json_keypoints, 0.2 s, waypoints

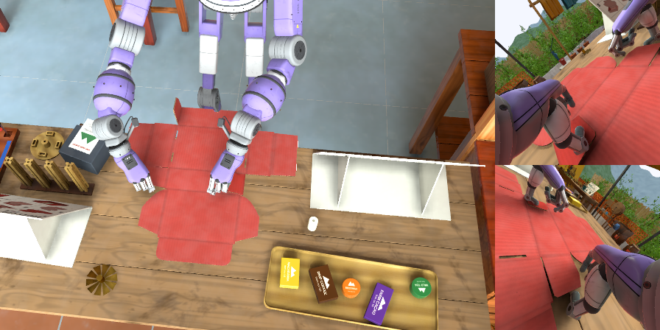R 660 -195 778, 6 4 -100, 74 66 7, 27, tips 16 17 106, 16 76 107, 6 43 74, -10 40 66. L 656 45 792, 16 -7 -98, -90 41 -18, 27, tips 16 -18 106, 16 -76 107, 6 -43 74, -10 -40 66. Base. Camera 1315 214 2142, -48 -6 -88, -10 100 -2
{"right": {"points": [653.1, -199.9, 897.3, 642.4, -210.7, 775.9, 677.7, -179.2, 779.3], "thumb": [15.9, 17.4, 106.4], "index": [16.2, 76.2, 107.5], "middle": [6.2, 43.4, 74.0], "ring": [-10.0, 40.3, 65.9]}, "left": {"points": [637.3, 53.7, 910.2, 635.3, 54.7, 787.9, 677.7, 35.3, 796.2], "thumb": [15.8, -17.5, 106.5], "index": [16.2, -76.2, 107.5], "middle": [5.7, -43.4, 74.0], "ring": [-9.9, -40.2, 65.9]}, "base": [0.0, 0.0, 0.000]}

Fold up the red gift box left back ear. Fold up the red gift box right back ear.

{"right": {"points": [653.2, -193.0, 894.3, 642.2, -203.8, 772.9, 677.8, -172.1, 776.3], "thumb": [16.5, 17.0, 106.2], "index": [15.8, 75.9, 107.5], "middle": [6.2, 43.3, 74.1]}, "left": {"points": [636.4, 55.1, 903.6, 633.8, 56.3, 781.2, 677.4, 36.4, 789.7], "thumb": [16.6, -15.7, 106.4], "index": [15.8, -75.9, 107.5], "middle": [5.7, -43.4, 74.1], "ring": [-9.9, -40.2, 66.4]}}
